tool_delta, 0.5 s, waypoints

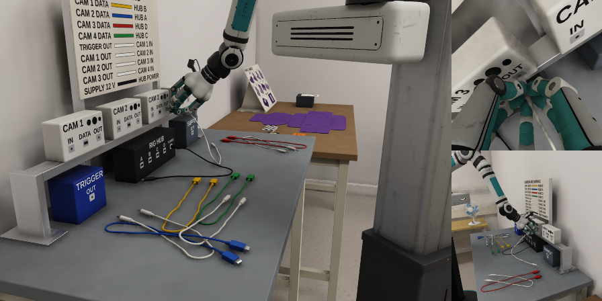R -162 231 1251, -70 68 21, 65 73 -20, 9, tips 0 -12 145, 10 -3 145, 8 11 146, -8 10 146, -10 -3 144. Base. Camera 401, 0 29 96, 100 0 0

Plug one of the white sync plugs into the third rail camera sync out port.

R499488509500500500491t500509495i487504492m490486490r510487491l513503492 B500500500
